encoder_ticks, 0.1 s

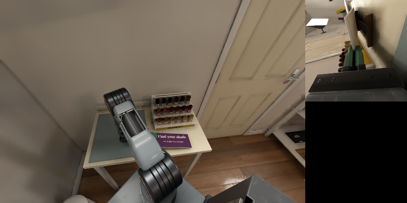R joints 14 63 114 -61 80 -92, 268 -219 53, -67 -72 -19, 13 14 -98, 4. Torso joints 592. Base. Head -48 44. Camera -5 106 783, 48 -53 -70, -74 -67 0
2209,2770,3348,1358,2960,1001,4,592,0,0,2048,1503,2552

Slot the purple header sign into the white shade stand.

2209,2731,3374,1360,2968,989,0,592,0,0,2048,1503,2552
